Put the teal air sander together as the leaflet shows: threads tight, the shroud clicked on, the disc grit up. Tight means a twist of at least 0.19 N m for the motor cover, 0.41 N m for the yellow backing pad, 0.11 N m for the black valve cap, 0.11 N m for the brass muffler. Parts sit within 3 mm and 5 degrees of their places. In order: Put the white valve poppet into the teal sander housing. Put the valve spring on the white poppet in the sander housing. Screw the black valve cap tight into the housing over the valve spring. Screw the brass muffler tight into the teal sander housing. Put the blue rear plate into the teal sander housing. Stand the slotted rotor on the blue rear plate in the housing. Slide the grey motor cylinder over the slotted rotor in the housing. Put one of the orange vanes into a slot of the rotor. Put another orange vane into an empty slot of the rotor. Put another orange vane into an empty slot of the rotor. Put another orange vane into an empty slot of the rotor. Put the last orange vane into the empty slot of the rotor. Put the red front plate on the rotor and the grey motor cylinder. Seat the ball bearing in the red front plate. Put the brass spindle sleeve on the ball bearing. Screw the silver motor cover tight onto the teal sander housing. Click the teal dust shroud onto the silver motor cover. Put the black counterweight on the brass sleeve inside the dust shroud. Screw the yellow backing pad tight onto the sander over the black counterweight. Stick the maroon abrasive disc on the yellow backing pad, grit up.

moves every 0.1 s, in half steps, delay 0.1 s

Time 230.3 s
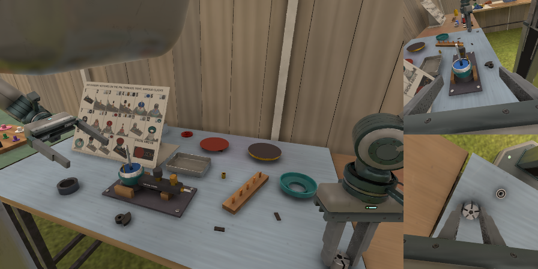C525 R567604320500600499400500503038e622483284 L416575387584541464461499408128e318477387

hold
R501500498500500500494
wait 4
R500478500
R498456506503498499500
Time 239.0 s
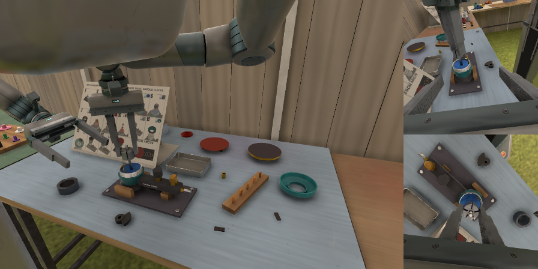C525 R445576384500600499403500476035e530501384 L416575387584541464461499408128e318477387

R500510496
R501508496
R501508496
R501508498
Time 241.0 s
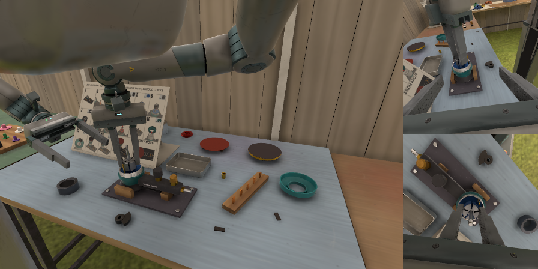C525 R445584384500600500403500476035e529505382 L416575387584541464461499408128e318477387

R501510498
R501510498
R501508498
R501498496
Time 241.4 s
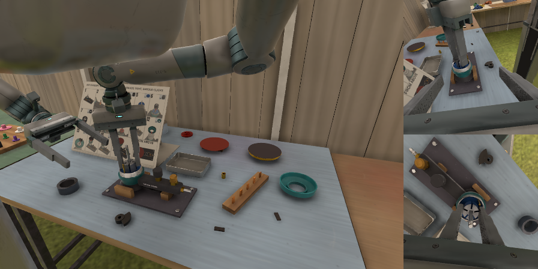C525 R445585384500600499403500476035e529506381 L416575387584541464461499408128e318477387

hold
hold
hold
hold
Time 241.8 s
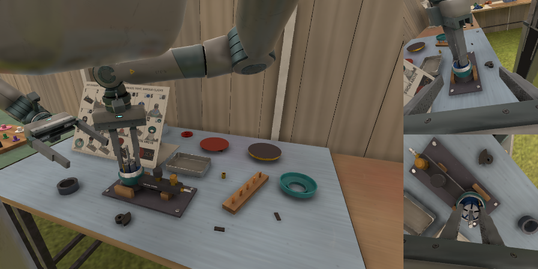C525 R445585384500600499403500476035e529506381 L416575387584541464461499408128e318477387

hold
R501498496500500500514
R501498498500500500509
hold
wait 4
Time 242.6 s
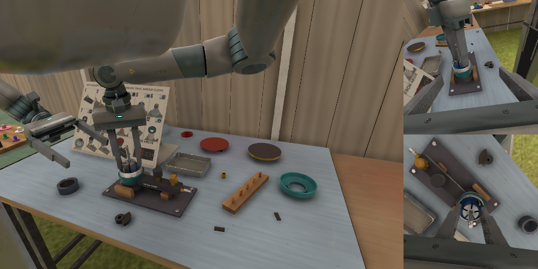C525 R445585384500600499403500476044e529506381 L416575387584541464461499408128e318477387

R501494496
R501486496
R501464496
R501440498500500500503
R501414498
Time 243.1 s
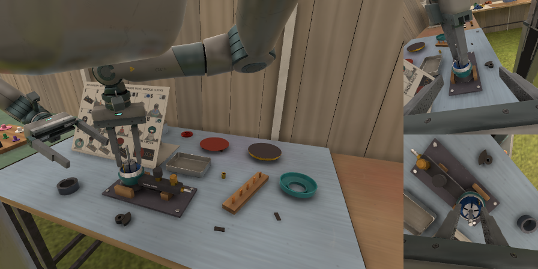C525 R445583384500600499403500476044e529505382 L416575387584541464461499408128e318477387

R501400496500500500496
R500404496
R500422496
R500450496
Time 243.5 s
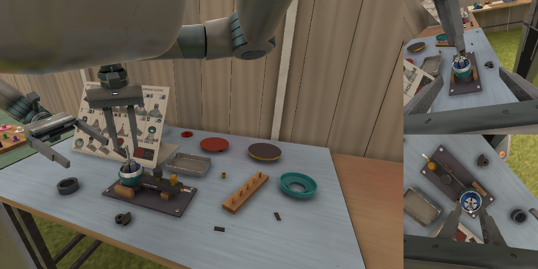C525 R445569384500600500403500476040e530498385 L416575387584541464461499408128e318477387

R501472498
hold
hold
hold
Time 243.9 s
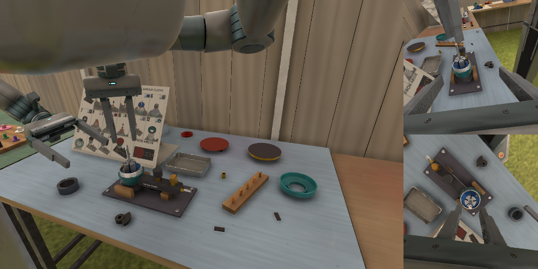C525 R445564384500600499403500476040e530495387 L416575387584541464461499408128e318477387

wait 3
R504498495 B500501500
R507498494e501508496 B500502500
R509498493 B500504500
R512500492 B500506500
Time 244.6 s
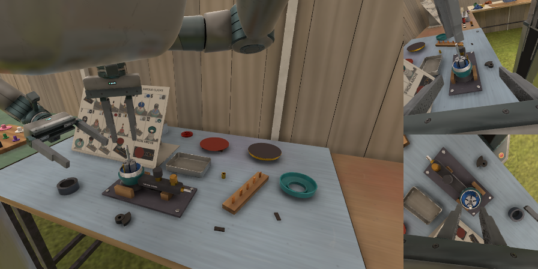C525 R445564384500600499403500476040e530495387 L415575387584541464461499408128e318477387

R516498491 B500508500
R520498488 B500509500
R524498488 B500510500
R529498486 B500511500
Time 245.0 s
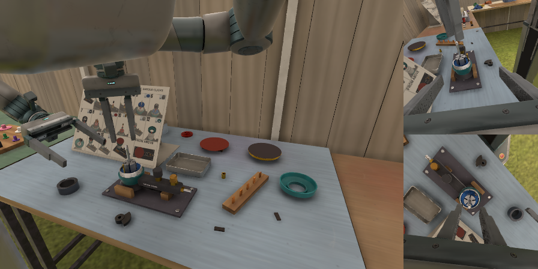C525 R444564384500600499403500476040e529496387 L412575389584541464461499408128e315477388

R532500485 B500513500
R535498484 B500514500
R537500482 B500515500
R538498481 B500515500
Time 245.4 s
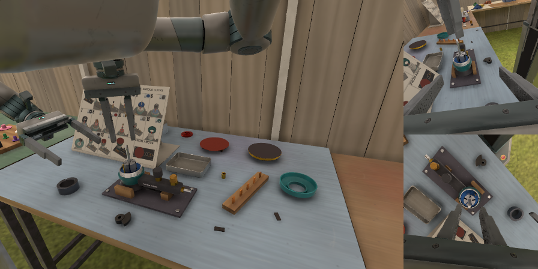C525 R444564384500600500403500476040e529496389 L407575391584541464461499408128e311477390

R540498479 B500516500
R542498480 B500517500
R544498481 B500518500
R544500481 B500518500
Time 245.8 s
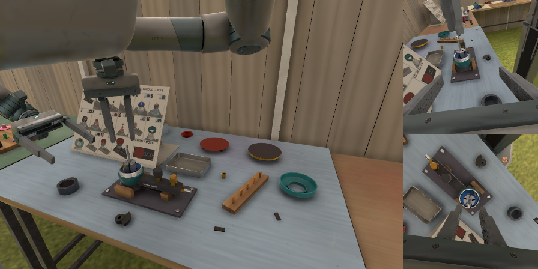C525 R444564384500600500403500476040e528495390 L401575393584541464461499408128e305477393

R545500479 B500517500
R545498479 B500517500
R546498477 B500517500
R543498478 B500517500
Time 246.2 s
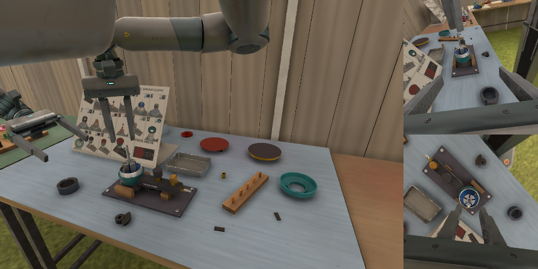C525 R444564384500600500403500476040e528495391 L395575396584541464461499408128e298477395

R540498479 B500516500
R540498481 B500516500
R540498481 B500515500
R537500482e532504485 B500514500
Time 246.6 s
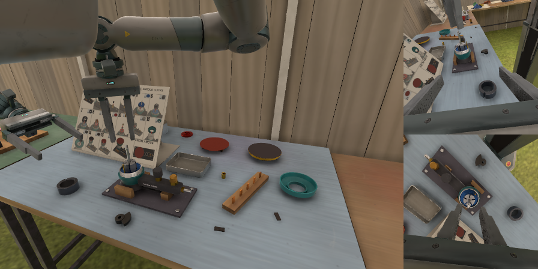C525 R444564384500600500403500476040e528495392 L388575399584541464461499408128e292477398

R535500484 B500512500
R530500484 B500511499
R527498485 B500510499
R524498488 B500509500
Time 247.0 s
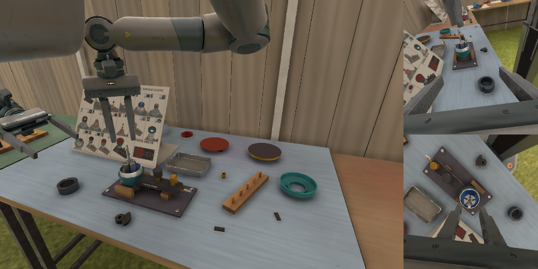C525 R444564384500600500403500476040e529495392 L384575401584541464461499408128e287477400

R519498490 B500507501
R516498491 B500505500
R512498492 B500504500
R509498493
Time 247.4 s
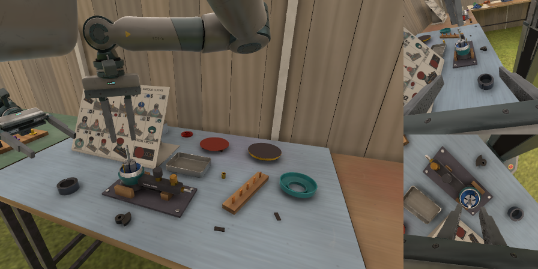C525 R444564384500600499403500476040e529495392 L381575402584541464461499408128e284477401

hold
R503500497
hold
hold
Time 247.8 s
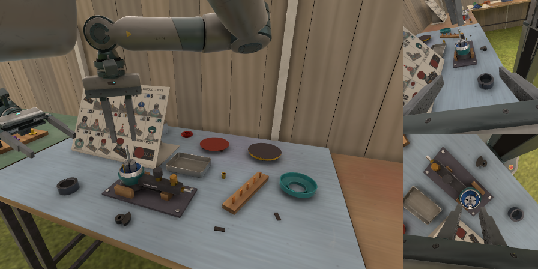C525 R445564384500600499403500476040e529495392 L381575402584541464461499408128e284477401

hold
R509498495500504500500 L502498494504506501500
R518498492500506500503 L504500491509516506497
R530498488500512500500 L506500485516526509500
R537498487500514500497 L506502481521534513495
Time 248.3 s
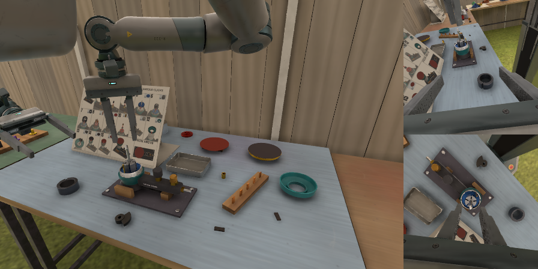C525 R445564384500600499403500477041e530495391 L381575402583542463459500409128e284477402

R545498485502518501500 L506502479523540513505
R546498486502518501500 L506502479525542514490
R547498484502518501500 L504502480525544514500
R547500484500518500500 L504502480526544515500
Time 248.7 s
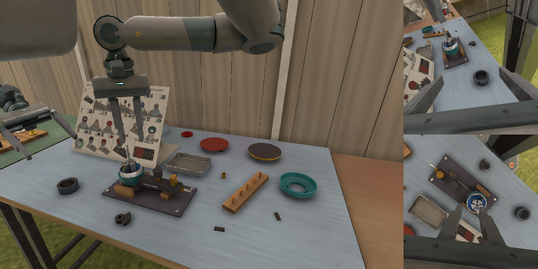C525 R452564382500600500401500485038e536495387 L382576399572551453442507419118e285477404

R547502484500518500500 L504504480526544515500
R547502484500520500497 L503504482526544515500
R547504484500518500507 L504504484526544515500
R546506486500518500500 L504502484526544515496
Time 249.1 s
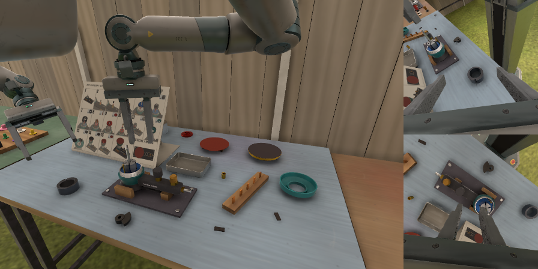C525 R459565380500600500400500495035e544495382 L383577396556563446424512436118e287477407

R546508486500516500500 L503502486526544515500
R548510487500516500500 L501502486526544515496
R546512486500514500500 L503502486526544517500
R547514484501514498503 L503502488526542515500
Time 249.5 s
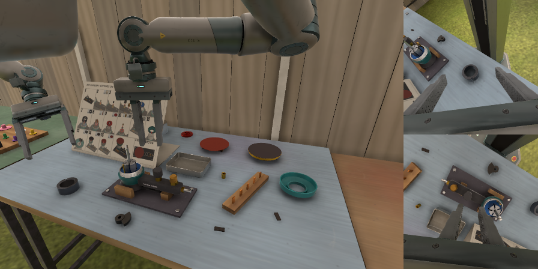C525 R465566379499600500400500504035e550496377 L383577394538574444411513457112e291478412

R546514486501514498500 L503502488526542515500e541518542
R546514486500516500494 L503502488526542515496
R546514486500516500500 L504502489525544514500
R546516486500516500500 L504500489524544516500
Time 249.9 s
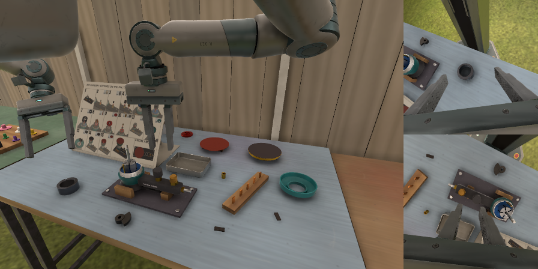C525 R472568377500600500401500511032e557496370 L383578392520583448403510479108e296481417

R546516486500514500500 L506500491525544514500
R545516485500514500500 L505502493526544515496
R545516485500514500500 L506504491522546509500
R545514485500516500497 L507506492518546503500
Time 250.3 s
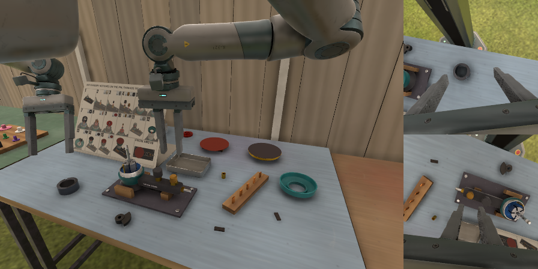C525 R479571375500600500402500519032e563496363 L384578391502590457400504503104e304485424

R545516485500516500507 L507508492515548495500
R546516486500516500500 L507510492512550492495
R545516485500514500500 L508512490511550489500
R545516485500514500500 L510512491509550488500
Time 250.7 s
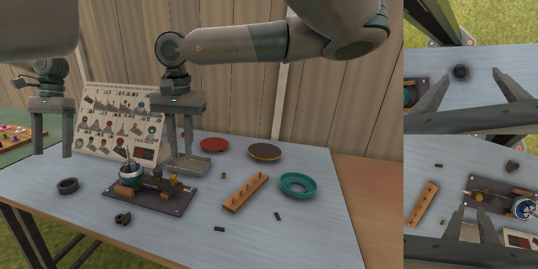C525 R486573373500600500404500527029e568496355 L385579390493594466404503528099e310490428

R545516485501514498500 L510514491508550490500
R545514485501514498503 L510514491508550490496
R545514485500516500500 L510514491509550488500e533514515
R546514486502516501494 L510512491509550488500
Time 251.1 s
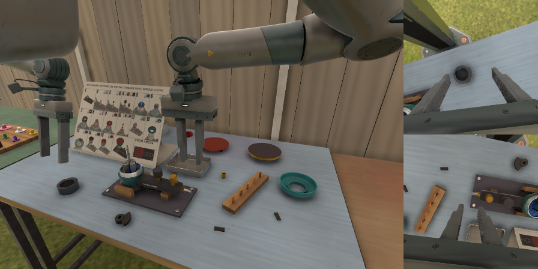C525 R493576371500600500406500534032e573495348 L386582389490596473415506553095e315493430

R546514488502516501500 L510512491509550488500
R544516487500514500497 L510512491509550488496
R544516487500514500500 L510514491509550488500
R544516487500514500500 L508514490509550488500
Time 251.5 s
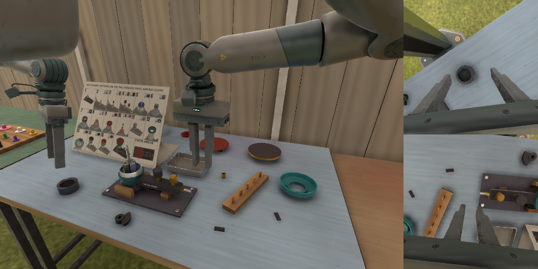C525 R500578370500600500409500542025e577494340 L388584388490597480432508573091e319495432

R545514485500516500500 L510514491508550490500
R546514486500516500500 L510514491508550490496
R546514486501516498500 L512514492509550488500
R544514487501514498503 L513514490509550488500
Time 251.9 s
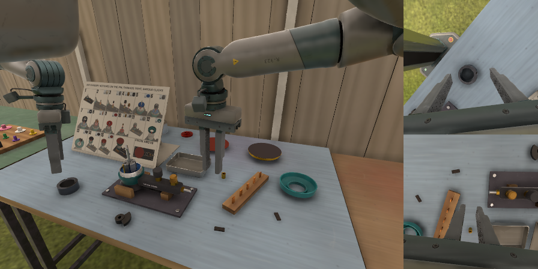C525 R507581368500600500413500549025e581492332 L389586387491599487455507589087e322498432

R544514487501514498500 L513512490509550488500e523510507
R542516487500514500494 L510512491509550488496
R541518488500514500500 L512512492509550488500
R537522487500514500500 L512514492509552488500
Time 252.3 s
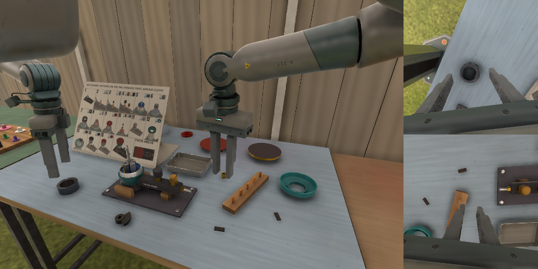C525 R513583366500600500417500556022e583490325 L391588385494600493480505598083e326500433

R530526488502514501500 L512520492508552490500
R526530489500514500500 L509530493508550490496
R519536490500512500500 L507548494505550493500e524512505
R514540491500512500503 L504562495504550495500
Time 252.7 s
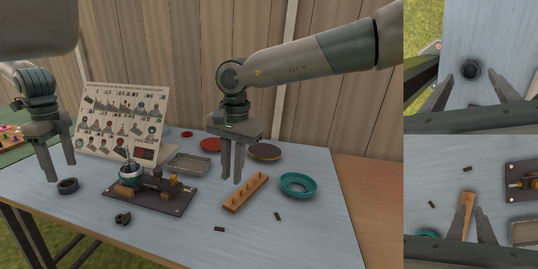C525 R519587365500600500421500562022e584490320 L393591385499600499507501600079e328502433

R512536492 L501562496501544498500
R507528492500508500497 L501554498501534498500
R505518493 L501534498500522500500
L499518497500512500503
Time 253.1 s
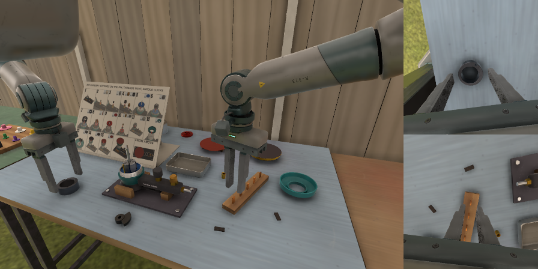C525 R521593364500600499425500566020e584492317 L394600384500600500531500595079e332504434

hold
L498502499500500500496
R498498499 L498500499
hold
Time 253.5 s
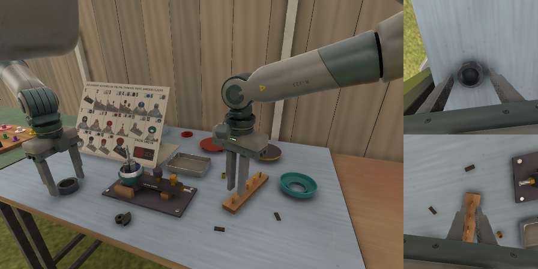C525 R521594363500600500425500567020e584492317 L394603384500600500536500593078e333505434

hold
hold
hold
hold
R496498499
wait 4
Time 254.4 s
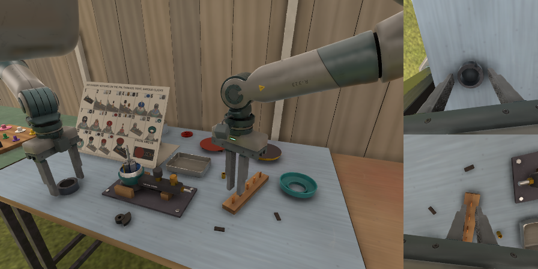C525 R521594363500600500425500567020e584492317 L394603384500600500535500594078e333505434

L498498499500500500494
hold
L498500499500500500494
hold
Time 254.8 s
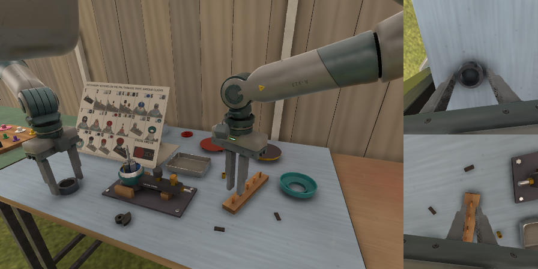C525 R521594363500600500425500567020e584492317 L394603384500600500535500594066e332505434

L498500499501500498494
hold
L498498499500500500494
hold
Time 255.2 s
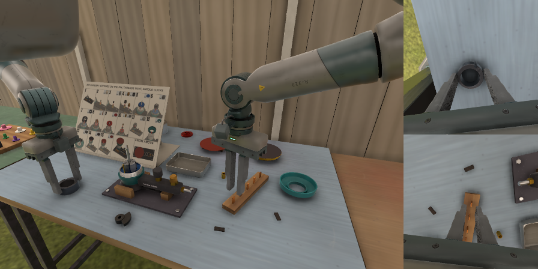C525 R521594363500600500425500567020e584492317 L394603384501600500535500594057e332505434

L499498497500500500494
hold
hold
hold
hold
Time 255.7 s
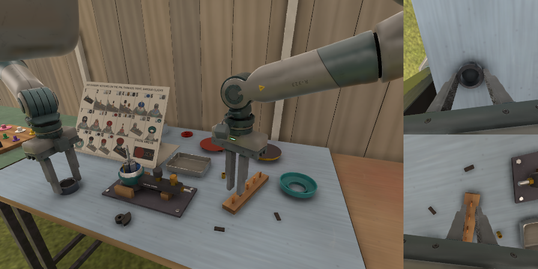C525 R521594363500600500425500567020e584492317 L394603384501600500535500594057e332505434

L502486505500492500500
L508474512502482501500
L517456522502470501500
L525448529501460503500e505480515
L537444536500452500500
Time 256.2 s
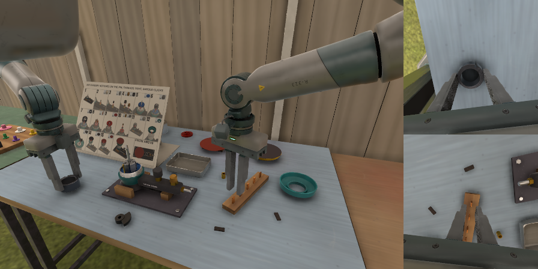C525 R521594363500600500425500567020e584492317 L395600386500600500528500596057e332504434

L547448540500448500500
L555454541500448500500
L558458543500448500500
L560460543500448500500e539494522
